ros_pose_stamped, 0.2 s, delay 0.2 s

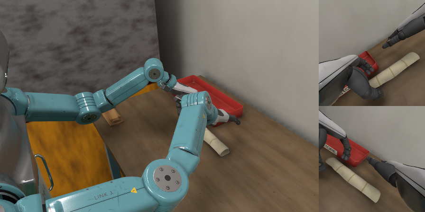R 678 31 946, -1 26 -97, 100 5 0, 36, tips 70 91 83, 25 136 105, 4 147 108. L 678 164 946, -2 -26 -97, -100 6 0, 58, tips 15 -10 125, 21 -83 125, 4 -84 125. Base. Camera 224 -611 1547, 33 78 -52, 89 -44 -9
right_pose: {position: {x: 0.6777, y: 0.0309, z: 0.9459}, orientation: {x: -0.683, y: -0.718, z: -0.090, w: 0.096}}
right_gripper: {position: 0.0357}
right_thumb: {thumb_x: 0.0698, thumb_y: 0.0908, thumb_z: 0.0826}
right_index: {index_x: 0.0250, index_y: 0.1356, index_z: 0.1052}
right_middle: {middle_x: 0.0039, middle_y: 0.1473, middle_z: 0.1077}
left_pose: {position: {x: 0.6784, y: 0.1638, z: 0.9458}, orientation: {x: 0.678, y: -0.723, z: 0.089, w: 0.095}}
left_gripper: {position: 0.0581}
left_thumb: {thumb_x: 0.0151, thumb_y: -0.0104, thumb_z: 0.1247}
left_index: {index_x: 0.0207, index_y: -0.0834, index_z: 0.1253}
left_middle: {middle_x: 0.0043, middle_y: -0.0835, middle_z: 0.1251}
base: {forward: 0.0000, left: 0.0000, turn_left: 0.000}

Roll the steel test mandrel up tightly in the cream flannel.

right_gripper: {position: 0.0960}
right_thumb: {thumb_x: 0.0191, thumb_y: -0.0104, thumb_z: 0.1238}
right_index: {index_x: 0.0211, index_y: 0.1058, index_z: 0.1238}
right_middle: {middle_x: 0.0039, middle_y: 0.1079, middle_z: 0.1252}
left_pose: {position: {x: 0.6784, y: 0.1639, z: 0.9458}, orientation: {x: 0.678, y: -0.723, z: 0.089, w: 0.095}}
left_gripper: {position: 0.0584}
left_thumb: {thumb_x: 0.0152, thumb_y: -0.0102, thumb_z: 0.1247}
left_index: {index_x: 0.0207, index_y: -0.0836, index_z: 0.1253}
left_middle: {middle_x: 0.0044, middle_y: -0.0837, middle_z: 0.1251}
base: {forward: -0.0001, left: 0.0002, turn_left: 0.000}
